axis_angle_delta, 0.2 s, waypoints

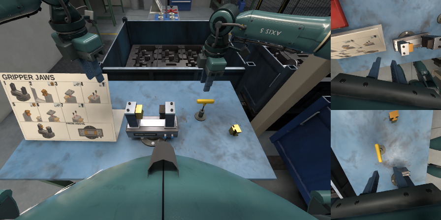R 500 -156 241, 0 0 -100, -100 -4 0, 40. L 447 211 318, 0 -1 -100, -42 -91 1, 28. Base. Head -1 51. Camera 106 -1 569, 63 -1 -77, -1 -100 0

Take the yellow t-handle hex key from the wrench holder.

right position: 1.5 -2.5 -4.8; rotation: 0.00 0.00 -1.00 6.0
left position: 0.0 0.0 0.0; rotation: -0.06 -0.95 -0.32 0.1; gripper: 1.8
base: 0.0 0.0 0.0
head: 0.0 -0.1
